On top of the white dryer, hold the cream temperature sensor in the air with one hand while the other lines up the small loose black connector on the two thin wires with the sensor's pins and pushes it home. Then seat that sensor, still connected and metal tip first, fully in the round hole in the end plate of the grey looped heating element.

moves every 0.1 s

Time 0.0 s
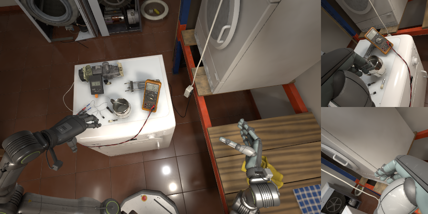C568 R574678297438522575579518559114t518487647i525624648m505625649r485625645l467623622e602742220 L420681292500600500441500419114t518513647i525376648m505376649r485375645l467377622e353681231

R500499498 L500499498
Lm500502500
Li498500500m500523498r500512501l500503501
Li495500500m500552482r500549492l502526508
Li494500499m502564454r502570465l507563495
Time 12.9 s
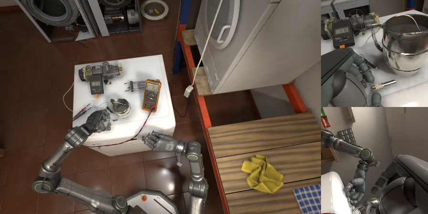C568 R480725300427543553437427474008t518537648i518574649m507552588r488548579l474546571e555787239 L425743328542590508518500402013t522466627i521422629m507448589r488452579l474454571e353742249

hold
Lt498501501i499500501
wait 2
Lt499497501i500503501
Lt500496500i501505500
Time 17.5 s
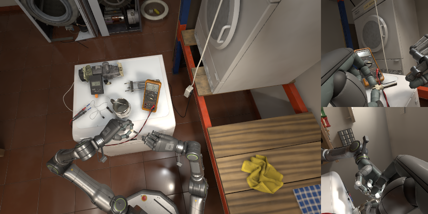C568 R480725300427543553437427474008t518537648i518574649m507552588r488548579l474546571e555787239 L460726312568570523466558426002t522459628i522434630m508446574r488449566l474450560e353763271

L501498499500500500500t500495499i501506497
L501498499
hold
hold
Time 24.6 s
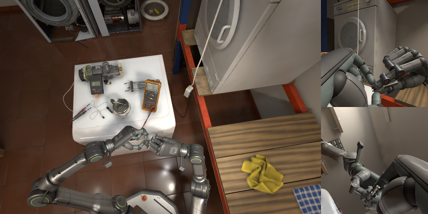C568 R481715292419535547449418474000t518547647i519567649m508554575r488551567l474549561e558787239 L480718295580559496458552426011t521466628i521427630m508447577r488450568l474451562e358730236

Lt500498500m500502509r500501504l501502507
Lt500497500m500500507r500503505
Lm500500503r500502504l501500503
Lm500499502r500502504l500500502
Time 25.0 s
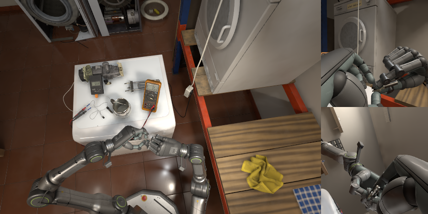C568 R481715293419535547449418474000t518547647i519567649m508554575r488551567l474549561e558787239 L480718295580559496458552426009t521464628i521425630m508449586r488453574l474453568e358730236

Lm500499502l500500502
Lr500500502
L500499499r500499502
L496501504l501501501
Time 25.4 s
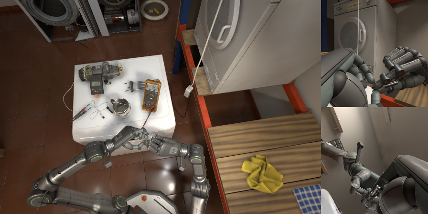C568 R481715292419535547449418474000t518547647i519567649m508554575r488551567l474549561e558787239 L480718295580559496458552426009t521463628i521425630m508448588r488453578l474453570e358730236

L489503510
L479501513503501502500
L471494512507502504500
L465486507511501508500
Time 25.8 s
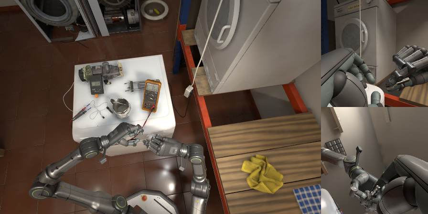C568 R481715293419535547449418474000t518547647i519567649m508554575r488551567l474549561e558787239 L472717300579562498455554429009t521463628i521425630m508448588r488452578l475454571e354737243

L463481504513500511500
L458480504514499514500
L453481508514500516500
R500502501500500499500 L449487515512500517500
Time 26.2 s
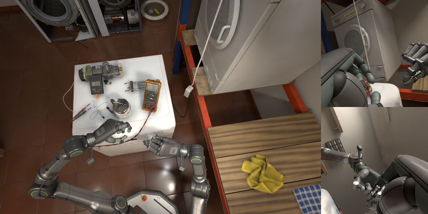C568 R482715292419535547449418474000t518547647i519567649m508554575r488551567l474549561e558787239 L456712303568573509446557438009t521463628i521425630m508448588r488452578l475454571e352739243

R499506504501501498500 L448494521509500518500
R498510507501501496500 L450503528505501517500
R497513509502501495500 L452510532502502514500
R497514510502501494500 L454517534499503512500
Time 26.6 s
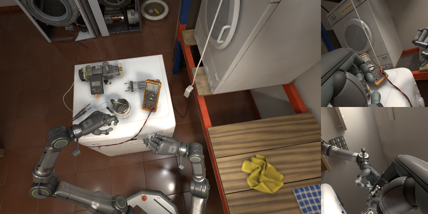C568 R481719295421538548445421473000t518547647i519567649m508554575r488551567l474549561e557787239 L438714313553584513436550442009t521463628i521425630m508448588r488452578l475454571e353738244

R497514510503502494500 L455523535498503511500
R498513508502502494500 L457526534496502512500
R499511507502502495500 L459528531495501513500
R499509506501501496500 L466525526495498515500
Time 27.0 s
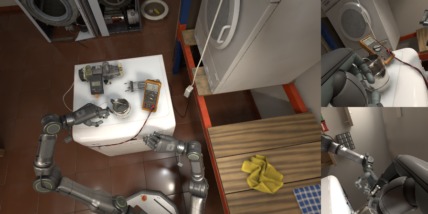C568 R480724299425542551440425472000t518547647i519567649m508554575r488551567l474549561e556788239 L422723325542590507428538442009t521463628i521425630m508448588r488452578l475454571e355740250

R499507505502501497500 L476519520496495518500
R499504503 L485512514496493520500
R500501500501500499500 L492508511496492520500
L496506510496492518500
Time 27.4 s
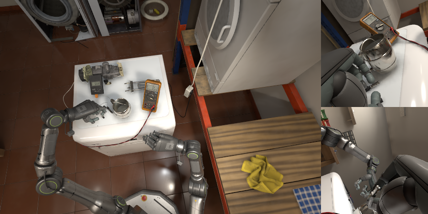C568 R480726301426543552438427472000t518547647i519567649m508554575r488551567l474549561e555788239 L415729331521598504427518434009t521463628i521425630m508448588r488452578l475454571e363731249

L498506510497493516500
R500499499 L498505509497494514500
L498504509498495512500
L498506507498496509500
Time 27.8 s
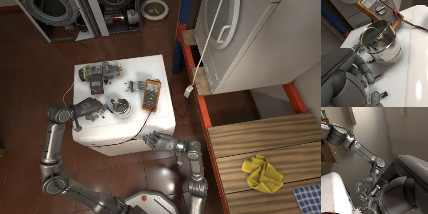C568 R480726301426543552438427472000t518547647i519567649m508554575r488551567l474549561e555787239 L414731335504600501430503429009t521463628i521425630m508448588r488452578l475454571e374723249

L499509504499498506500
L499509502
L499505500500499502500
hold
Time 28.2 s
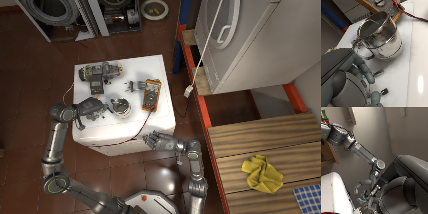C568 R480726301426543552438427472000t518547647i519567649m508554575r488551567l474549561e555787239 L413734336500600500431500427009t521463628i521425630m508448588r488452578l475454571e375722249

hold
hold
L500507499500501499500
L500515499
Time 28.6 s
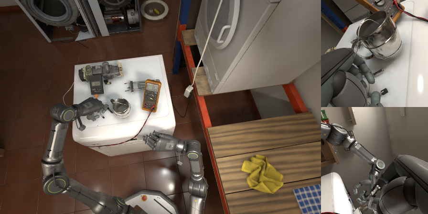C568 R480726301426543552438427472000t518547647i519567649m508554575r488551567l474549561e555787239 L413735336500600500431500428009t521463628i521425630m508448588r488452578l475454571e374722249

L500520500
L500520500
L501515499501500500500
L500512498
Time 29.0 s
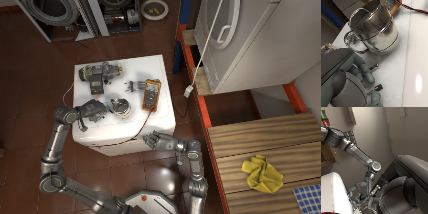C568 R480726301426543552438427472000t518547647i519567649m508554575r488551567l474549561e555787239 L413742336500600500431500428009t521463628i521425630m508448588r488452578l475454571e368728250

hold
hold
hold
Lt500497499i501503499m500500499r500499499l500500499
L500500499t500494498i501506498m500500496r500500496l501500497
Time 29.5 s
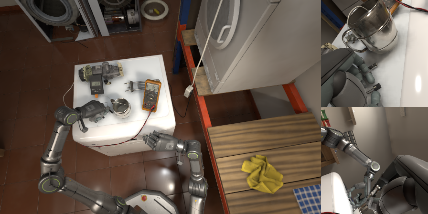C568 R480726301426543552438427472000t518547647i519567649m508554575r488551567l474549561e555788239 L413743336501600500431501428008t521463628i521426629m508448588r488452578l475454571e366729250

hold
Lm500500496r500500496l501499497
Li500501500m500500496r500500497l501499497
Lm500500496r500500497l501499497
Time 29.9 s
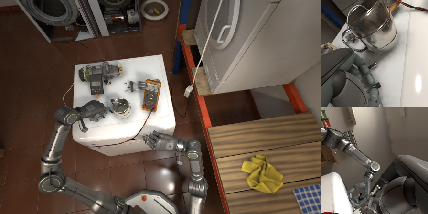C568 R480726301426543552438427472000t518547647i519567649m508554575r488551567l474549561e555787239 L413744336500600500431500428000t521457626i522431627m508448583r488452574l475453567e366730251

Lt500500501i500500501m500500496r500500497l500500497
Lt500501502i500500502m500500507r500500506l499501505
Lt500497502i500502502
L500494498i500503502
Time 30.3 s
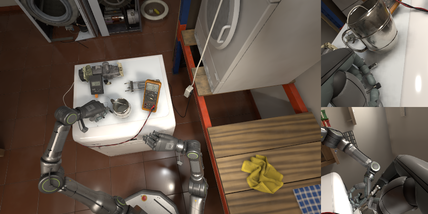C568 R480726301426543552438427472000t518547647i519567649m508554575r488551567l474549561e555787239 L413743336501600500431501428000t521457628i522431629m508448586r489453577l474454569e366729250

L501488497t500496501i500504501
L503481491501500497500t500500499i500501499
Rt505528488i506470486r500501499 L507477482502500494500t500497497i500503497m500500497r500499497l501499498
L513476473504499490500m500500496r500500496l501499497
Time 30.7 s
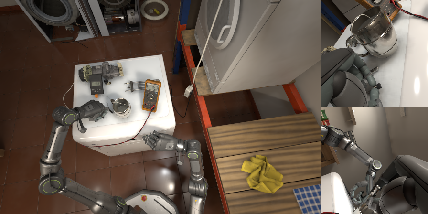C568 R480726301426543552438427472000t518546647i519567649m508554575r488551567l474549561e555788239 L414738334503600501431503428000t521456628i522432629m508448587r489452578l474454570e367727248

L521479467505499488500t501496498
L527483465506499486500i501503499m500500496r500500497l501500497
L530487465505500486500m500500496r500500497l500500497
L529490468505500487500t500497499r500500497
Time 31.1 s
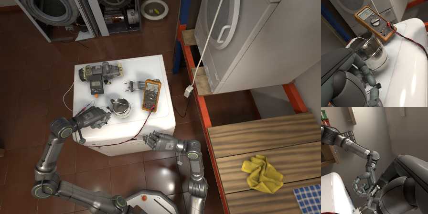C568 R480726301426543552438427472000t519546648i519567649m508554575r488551567l474549560e555787239 L423732322519598508433519428000t521455627i522433629m508448582r489452573l475453566e357734244

L527492472504500488500m500500496r499500497l500499497
L522493477503499490500
L517495482502500492500m500499497r500499498l500499498
L510496488502500495500
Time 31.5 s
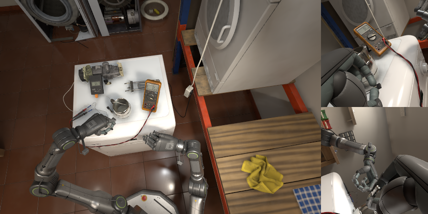C568 R480726301426543552438427472000t519546648i519567649m508554575r488551567l474549560e555787239 L432730314530594513437530428000t521455627i522433629m508448578r488452570l474452563e352741245

Lr500498498l500499499
hold
hold
hold
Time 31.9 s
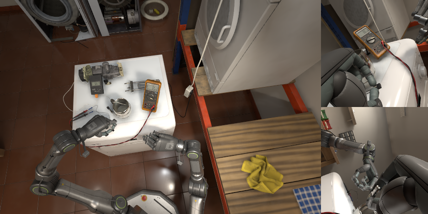C568 R480726301426543552438427472000t519546648i519567649m508554575r488551567l474549560e555787239 L433729313532594514438532429000t521455627i522433629m508447577r488450569l474451562e351743247

hold
hold
hold
L508498497500499498500
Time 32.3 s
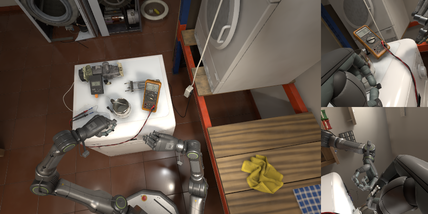C568 R480726301426543552438427472000t519546648i519567649m508554575r488551567l474549560e555787239 L433729313532594514438532429000t521455627i522433629m508447577r488450569l474451562e351743247

L515497495501499495500
L523496493502498493500
L527495492502498492500
L530495491502497491500
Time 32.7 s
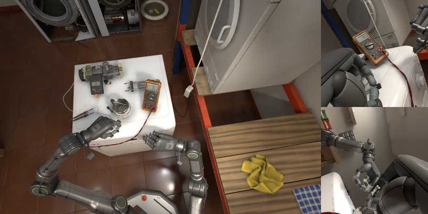C568 R480726301426543552438427472000t519546648i519567649m508554575r488551567l474549560e555787239 L440729312538591516441537428000t521455627i522433629m508447577r488450569l474451562e351742246

L531495491502497490500
L531497493503497490500
L531499496503497489500
L531502499504497488500
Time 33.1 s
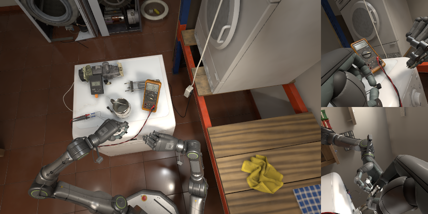C568 R480726301426543552438427472000t519546648i519567649m508554575r488551567l474549560e555787239 L453727310549585521450547427000t521455627i522433629m508447577r488450569l474451562e351740243

L531505501504497487500
L530507502504496486500
L530507501503496486500
L529506499503496486500
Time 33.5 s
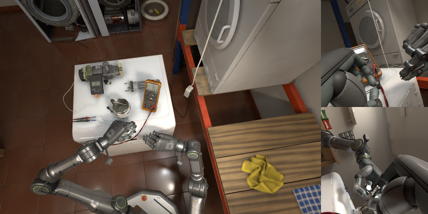C568 R480726301426543552438427472000t519546648i519567649m508554575r488551567l474549560e555787239 L463730311560576526461556427000t521455627i522433629m508447577r488450569l474451562e351743247

L527505495504497487500
L522503492504497488500
L516501491503498490500
L510499494
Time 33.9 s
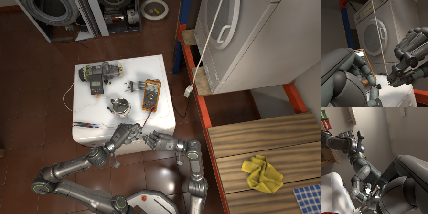C568 R480726301426543552438427472000t519546648i519567649m508554575r488551567l474549560e555787239 L472731309569565532473564428000t521455627i522433629m508447577r488450569l474451562e351743248

hold
hold
hold
L500499499
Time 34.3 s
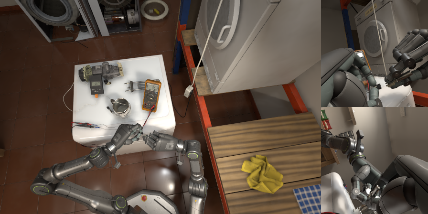C568 R480726301426543552438427472000t519546648i519567649m508554575r488551567l474549560e555787239 L473731309570564532474565429000t521455627i522433629m508447577r488450569l474451562e351742247

Lt502497499
hold
hold
hold
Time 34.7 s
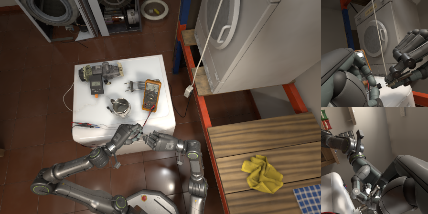C568 R480726301426543552438427472000t519546648i519567649m508554575r488551567l474549560e555787239 L473731309570564532474565429000t522455628i522433629m508447577r488450569l474451562e351742247

R501500498500498501500 L501499496500501500500
R503501497499495502500 L502500493500502500500
R504501497499493503500 L503500491499504501500
R504501496499492504500 L503500490499505501500
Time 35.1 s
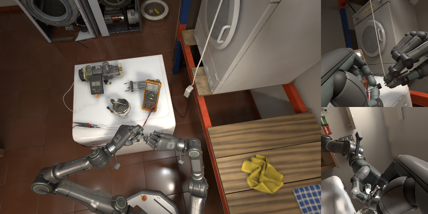C568 R481726300422541547441425469000t519546648i519567649m508554575r488551567l474549560e555788239 L473731307571564529471564429000t522455628i522433629m508447577r488450569l474451562e351743248

R503501496500492504500 L502499490499504501500
R503501497500493503500 L502499492499503500500
R502500498500495502500 L502500495500502500500
L501499497
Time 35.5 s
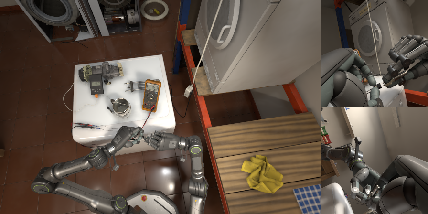C568 R481727299417539541447423465000t519546648i519567649m508554575r488551567l474549560e555788239 L474731305571565527469563429000t522455628i522433629m508447577r488450569l474451562e351744248

hold
R500499498
hold
hold
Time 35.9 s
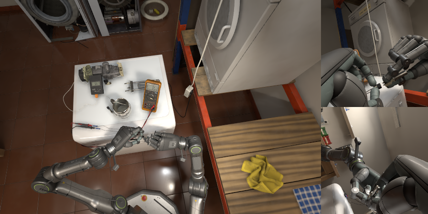C568 R481727299417539540447423464000t519546648i519567649m508554575r488551567l474549560e555788239 L474731305572565526468564430000t522455628i522433629m508447577r488450569l474451562e350745249

L502499499499501500500
L503498498
L504498497499501501500
Rt503528488i506470485 L504498496
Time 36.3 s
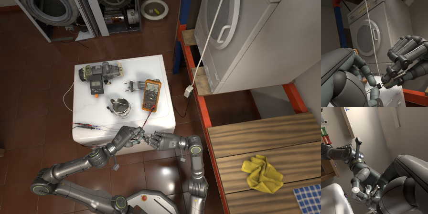C568 R481727299417539540447423465000t519546648i519567649m508554575r488551567l474549560e555788239 L475731304571565525467563429000t522455628i522433629m508447577r488450569l474451562e351743247

L504498496
L504498496
L503498496
L503497496
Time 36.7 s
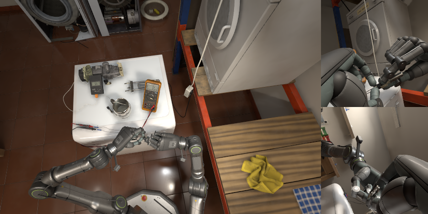C568 R481727299417539540447423465000t519546648i519567649m508554575r488551567l474549560e555788239 L476731303571566525467562429000t522455628i522433629m508447577r488450569l474451562e352739243

hold
hold
hold
hold
hold
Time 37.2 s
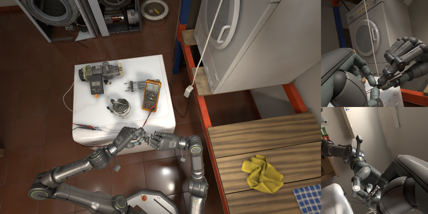C568 R481727299417539540447423465000t519546648i519567649m508554575r488551567l474549560e555788239 L476731303571566525467562429000t522455628i522433629m508447577r488450569l474451562e353738242

Rt504534483i507464480 Lt500492496i501509495m500500501r500500501l501501501
Rt505536482i508463479 Lt502484492i503515490
Lt502478487i504520486m499500500r500499500l501500500
L500498498t503478487m500500498r499499498l500499498
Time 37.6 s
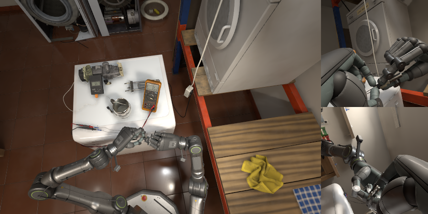C568 R481727299417539540447423465000t519546647i519567649m508554575r488551567l474549560e555788239 L476731303571566525467562429000t522455628i522433629m508447577r488450569l475451563e353738242

Lt503478487i505521486
Lr500499498
Lm500499499
hold
hold
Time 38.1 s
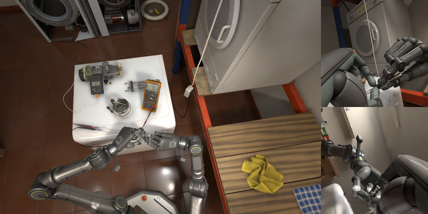C568 R481727299417539540447423465000t519546647i519567649m508554575r488551567l474549560e555788239 L476730303571566525467562429000t522455628i522433630m508446575r488449567l474450561e353738242

L502498498
L503498497
L504497496
L504497495
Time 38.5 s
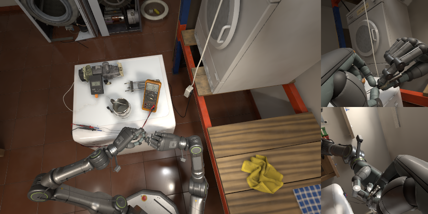C568 R482726299417539540447423465000t519547647i519567649m508554575r488551567l474549560e555788239 L477730303571566525467562429000t521455628i522433630m508446575r488449567l474450561e353736241

L505497495
L505497494
L506497494
L505497494
